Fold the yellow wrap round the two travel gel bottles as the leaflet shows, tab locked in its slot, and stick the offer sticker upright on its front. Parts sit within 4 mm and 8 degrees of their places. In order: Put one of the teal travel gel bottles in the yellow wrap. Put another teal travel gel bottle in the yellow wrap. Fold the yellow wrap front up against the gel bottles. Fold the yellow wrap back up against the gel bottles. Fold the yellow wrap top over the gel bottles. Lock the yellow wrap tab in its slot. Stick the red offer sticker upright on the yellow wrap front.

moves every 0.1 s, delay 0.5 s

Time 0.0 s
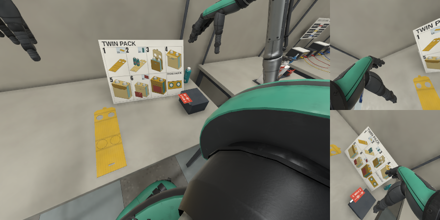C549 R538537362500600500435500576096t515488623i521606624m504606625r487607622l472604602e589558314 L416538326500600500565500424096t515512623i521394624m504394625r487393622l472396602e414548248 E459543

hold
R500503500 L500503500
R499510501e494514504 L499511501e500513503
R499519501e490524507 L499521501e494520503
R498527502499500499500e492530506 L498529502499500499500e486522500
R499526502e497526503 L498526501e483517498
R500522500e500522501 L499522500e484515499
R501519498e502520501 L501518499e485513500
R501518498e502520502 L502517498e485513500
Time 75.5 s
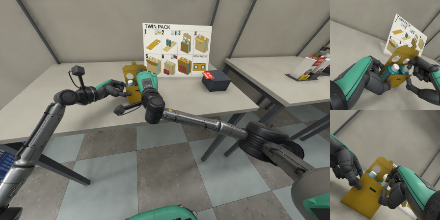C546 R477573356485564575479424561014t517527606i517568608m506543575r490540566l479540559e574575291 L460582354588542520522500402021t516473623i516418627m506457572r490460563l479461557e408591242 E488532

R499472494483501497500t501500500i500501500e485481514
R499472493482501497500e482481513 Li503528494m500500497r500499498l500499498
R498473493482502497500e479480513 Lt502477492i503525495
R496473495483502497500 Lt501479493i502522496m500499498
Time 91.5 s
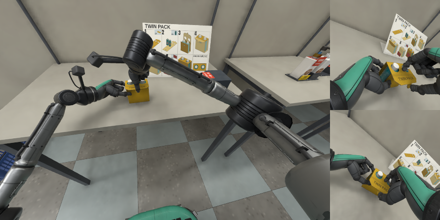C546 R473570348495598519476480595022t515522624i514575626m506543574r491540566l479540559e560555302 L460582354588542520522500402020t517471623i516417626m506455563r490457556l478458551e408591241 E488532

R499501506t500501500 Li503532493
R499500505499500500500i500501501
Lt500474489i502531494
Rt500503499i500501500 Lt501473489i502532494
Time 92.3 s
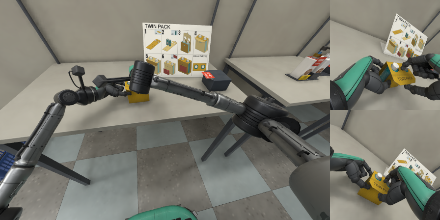C546 R472572351490591540478459588022t515520625i515571626m506543574r491540566l479540559e566559300 L460582354588542520522500402019t517470623i517417626m506455563r490457556l478458551e408591242 E488532

R502500494494500499500i500499500 Li502533493
R501497497486500496500i500497500 Lt501472489i502531494
R500496500483500495500 Lt500473489
R499496503485500496500i500496500 Lt500474489i501530494
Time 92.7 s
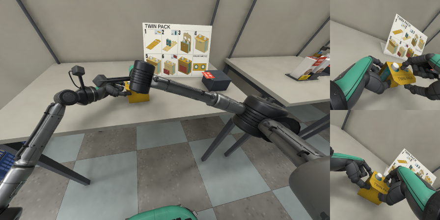C546 R472572351490591540478458588021t515521624i515572625m506543574r491540566l479540559e566559300 L460582354588542520522500402019t517470623i516417626m506455563r490457556l478458551e408591241 E488532

R499497504486500497500t500499500i500496500
R499497505486500497500t501499500i500496500
R498497507486500496500
R498498509487500496500i500497499 Lt501475491i503529495
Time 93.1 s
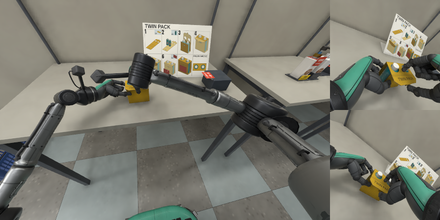C546 R473571348493595530477469592020t514524624i515574626m506543574r491540566l479540559e565558301 L460582353588542520522500402019t517471623i517417626m506455563r490457556l478458551e408592241 E488532

R498500509
R498501507499500500500 Lt501476491i503528495
R499501504i500503501 Li502528495
R499500502i500505501 Lt501473490i502531494
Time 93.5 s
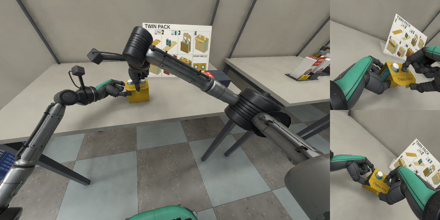C546 R472569349497599510476490597019t515523624i515571626m506543574r491540566l479540559e559555302 L460582354588542520522500402020t516471623i515417626m506455563r490457556l478458551e408591242 E488532

Ri499506501 Lt501472489i502533493
Ri499506501
R500501501502500500500i499505501 Lt501473489i502531494
R501503498508500502500i499505501e511503499 L501501499
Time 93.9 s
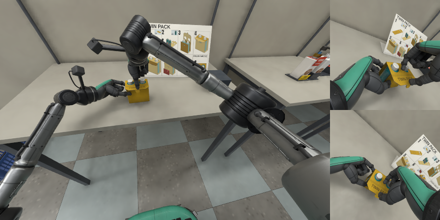C546 R472569352500600501476499597017t515523624i515566624m506543574r491540566l479540559e554552303 L460582354588542520522500402020t516471623i516417626m506455563r490457556l478458551e408591242 E488532

R501505495515501504500 L501501498
R501506494519501505500t500499500
R501507495519500505500i500502500 Lt501474490i503530494
R501507497519500505500i500499500 L500502499
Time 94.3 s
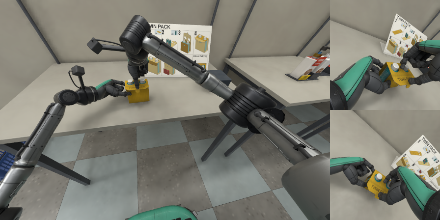C546 R471569352499600502476498597019t515523624i515569625m506543574r491540566l479540559e554552303 L460582354588542520522500402020t516471623i516417626m506455563r490457556l478458551e408591242 E488532

R500507497519500504500i500498499
R500505497516500504500 Lt501473489i502533493
R500504498513500503500i500498500 Lt501472488i502534492
R500504499511500503500e508504497
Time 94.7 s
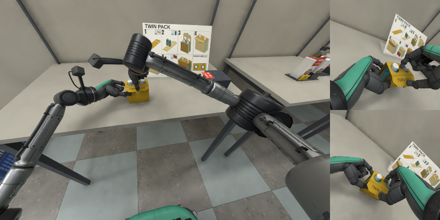C546 R472570351494597524477476594021t515522624i515574626m506543574r491540566l479540559e560555302 L460582353588542520522500402020t516470623i515417626m506455563r490457556l478458551e408592241 E488532

R501504499511500503500 Li503533493
R501505500514500504500
R500505499517500504500t500498501
R500505500514500503500
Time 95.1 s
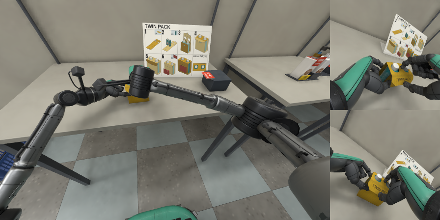C546 R472572351489588546479452586020t515522624i515572625m506543574r491540566l479540559e566560300 L460582353588542520522500402019t516470623i516417626m506455563r490457556l478458551e408592241 E488532

R500503501508500502500
R499501503502500501500
R499499504497500499500t499498500 Lt501471488i502534493
R499497505494500498500
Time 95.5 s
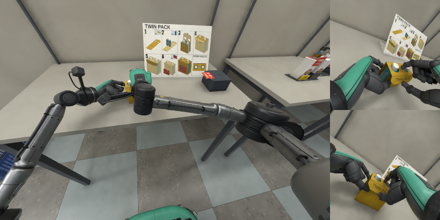C546 R472573351485577561482437575019t515523624i515572626m506543574r491540566l479540559e569562298 L460582353588542520522500402019t516470623i516417626m506455563r490457556l478458551e408592241 E488532

R499496505492500498500
R499496504493500498500
R499496503494500499500e497492504
R499497502495500499500t500503500
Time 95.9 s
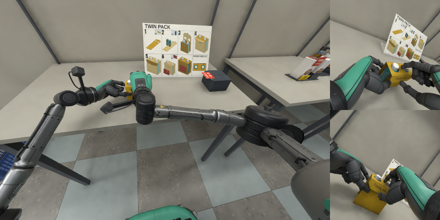C546 R472573351483571568483430569021t515522625i515572626m506543574r491540566l479540559e570565297 L460582353588542520522500402019t516470623i516417626m506455563r490457556l478458551e408592241 E488532

R500498501496500499500t500505499
R500499501t500506499
Rt500506499
Rt500506499
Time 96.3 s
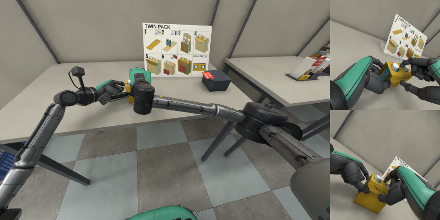C546 R471572353485579560481438576024t515518625i515572626m506543574r491540566l479540559e568563298 L460582353588542520522500402019t516470623i516417626m506455563r490457556l478458551e408592241 E488532

Rt500506499
Rt500506499
Rt500506499
hold
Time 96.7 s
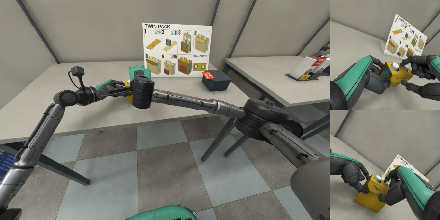C546 R471571353486582556481442579023t515519625i515572626m506543574r491540566l479540559e567561299 L460582353588542520522500402019t516470623i516416626m506455563r490457556l478458551e408592241 E488532

hold
Rt500505500
hold
hold
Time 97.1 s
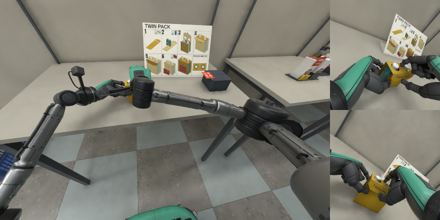C546 R471571353486582556481442579021t515521624i515572626m506543574r491540566l479540559e567561299 L460582353588542520522500402019t516470623i516416626m506455563r490457556l478458551e408592241 E488532

hold
hold
Rt500503500
hold
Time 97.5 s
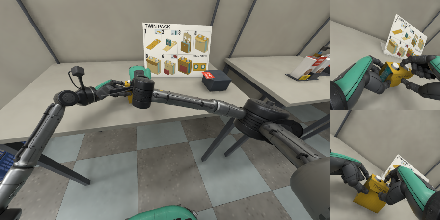C546 R471571353486582556481442579020t515523624i515572626m506543574r491540566l479540559e567561299 L460582353588542520522500402019t516470623i516416626m506455563r490457556l478458551e408592241 E488532

Rt500502500
Rt500502499
R500500501
R500500502t500502499
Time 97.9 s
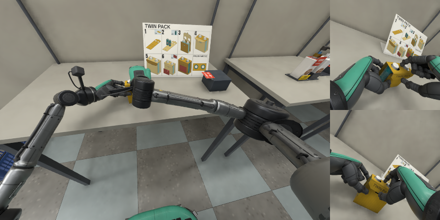C546 R471571353486582556481442579019t515524624i515572626m506543574r491540566l479540559e567561299 L460582353588542520522500402019t516470623i516416626m506455563r490457556l478458551e408592241 E488532

R500500503
R500501503t500502500
R500502502
R500503501502500500500
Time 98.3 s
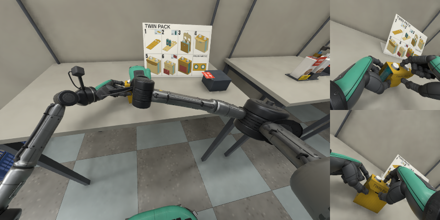C546 R471571353486581556481442579019t515523624i515572626m506543574r491540566l479540559e567561299 L460582353588542520522500402019t516470623i516416626m506455563r490457556l478458551e408592241 E488532

R500504501504500501500
R499504500505500501500
R499503500504500501500
R499502501503500501500
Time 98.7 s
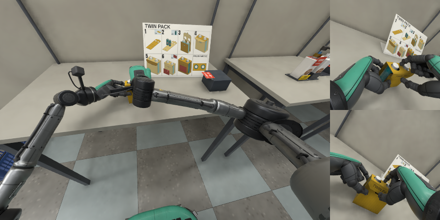C546 R471572354486581556481442579020t515522624i515572626m506543574r491540566l479540559e567561299 L460582353588542520522500402019t516470623i516416626m506455563r490457556l478458551e408592241 E488532

R500501502
R500501502501500500500t500502499
R501499499
R502495494
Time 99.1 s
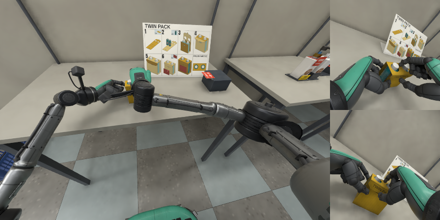C546 R471573354485578561482438576020t515522624i515572626m506543574r491540566l479540559e568562299 L460582353588542520522500402019t516470623i516416626m506455563r490457556l478458551e408592241 E488532

R502489492
R501483493t500500501
R501480495t500499501e499490503
R500480497e499490504
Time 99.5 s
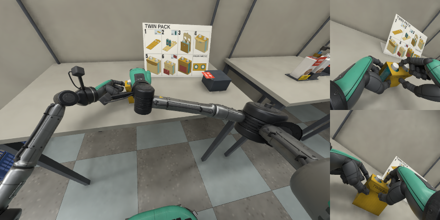C546 R471573354485577562482436575021t515522624i515572626m506543574r491540566l479540559e568563298 L460582353588542520522500402019t516470623i516416626m506455563r490457556l478458551e408592241 E488532

R500486499t500499500e499493503
R500494499
R500498500
hold
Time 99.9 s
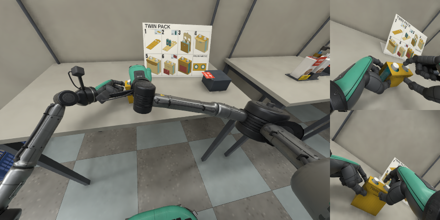C546 R472568351485577562482436575019t515523624i515572626m506543574r491540566l479540559e568562298 L460582353588542520522500402019t516470623i516416626m506455563r490457556l478458551e408592241 E488532

hold
R501488498
R502475496
R501465496
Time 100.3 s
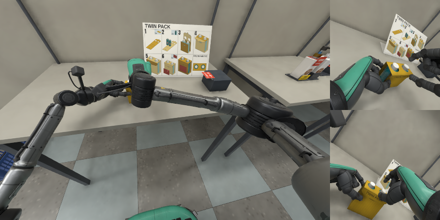C546 R472563351485577562482436575020t515522624i515572626m506543574r491540566l479540559e568559300 L460582353588542520522500402019t516470623i516416626m506455563r490457556l478458551e408592241 E488532

R501464498500500499500t500503500i500496500e496482505
R506476500499499492500t500508500i500494500
R512490502499497485500t500507500i500494500
R515500504499497481500i500493500
R516501504499497481500t500504500i500494500
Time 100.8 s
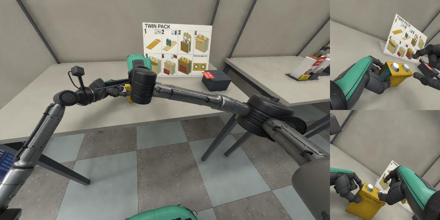C546 R472558350485577562482436575020t515522624i515572626m506543574r491540566l479540559e568557300 L460582353588542520522500402019t516470623i516416626m506455563r490457556l478458551e408592241 E488532

R517501504498497481500t501504499i501494498
R517500503498496481500t501514496i502486495m500500498r500501498l500500498
R518500504498496481500t500500499i500499500m500500501r500501501l500499500e511485499
R519501505498495481500t500505499i501495499m500500499r500501499l501500500
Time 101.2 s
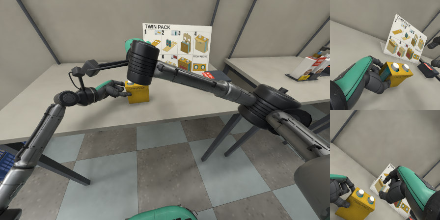C546 R475548350492579561474439575012t515528624i515567626m506543574r491540566l479540559e568551302 L460582353588542520522500402019t516470623i516416626m506455563r490457556l478458551e408592241 E488532

R519501506498495482500t501508497i502491497m500500497r499500497l501500498
R520501506497494482500t501512496i502488495r499500497 Lt500478492i502527496
R522502506497494482500t499493503i498509503m500500502r500500502l500500502 Lt500492498i501509500
R523502505497494482500t499492503i498510503m500500502r500500502l500500502 Lt500501500i500499500
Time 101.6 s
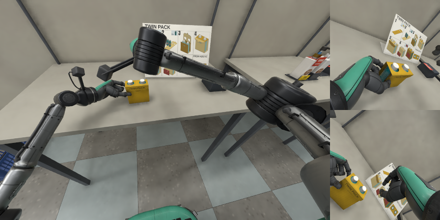C546 R483549352512579560454451574000t516535623i516557624m506543573r491540565l479540559e571546302 L460582353588542520522500402019t516470623i516416626m506455563r490457556l478458551e408592241 E488532

R524502505497494482500m500500502r500500502 Lt500501500
R525501506497493482500m500500501r500500501l500500501 L500500499t499502500i499499500
R525502506497493483500 L493496498t499502500i499499500
R526502506497492483500 L485490496t499508500i499495500m500500502r500501501l500501501
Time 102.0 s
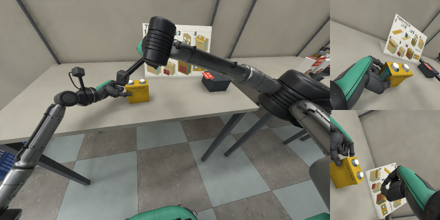C546 R492549354528576559437468571000t516540621i518551622m506543571r490540563l479539557e576541301 L460582353588542520522500402019t516470623i516416626m506455563r490457556l478458551e408592241 E488532

R525501506496492483500e515491493 L480486495t499520501i500488499m500501506r500501502l500500503
R525501505496492483500e514491493 L479483495t499526501i500487499m500502507r500502506l500501504
R525502505496491483500e515495492 L483476496t500521501i500489499m500501507r500501504l501503504
R526503504496491484500e515496491 L487467498t500512500i500496499m500500505r500501507l501502505
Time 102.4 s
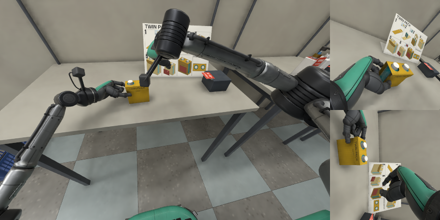C546 R503550356542568559425489565004t515533624i516560625m506543573r490540565l479539559e582538299 L460583353588542520522500402023t517472623i516414626m506455563r490457556l478458551e408592241 E488532

R527502504496491484500 L492461498i500501500m500499504
R528502505496490484500 L495460498500500501500i500503501
R528502505495489485500 L502472500498501507500i500501499l500500502
R528503505495489485500 L509487503495501514500i500501499
